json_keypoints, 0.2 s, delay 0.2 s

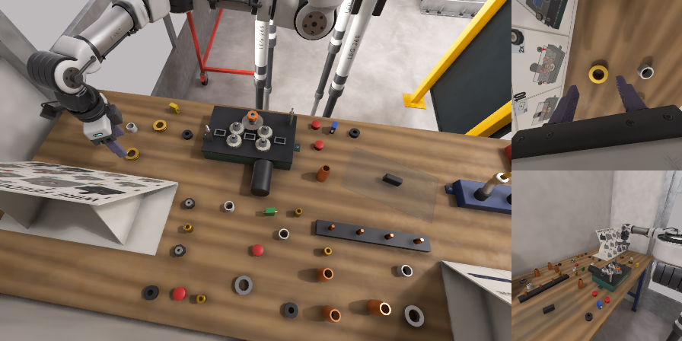R 622 -463 73, 2 0 -100, -86 -50 -1, 60. Base. Camera 911 -53 609, -44 -7 -90, -16 99 0
{"arm": {"points": [620.3, -463.4, 193.4, 656.8, -442.9, 74.0, 587.4, -483.3, 72.8]}, "base": [0.0, 0.0, 0.000]}

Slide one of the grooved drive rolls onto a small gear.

{"arm": {"points": [617.3, -463.0, 145.1, 653.8, -442.5, 25.7, 584.3, -482.8, 24.6]}, "base": [0.1, 0.1, 0.000]}
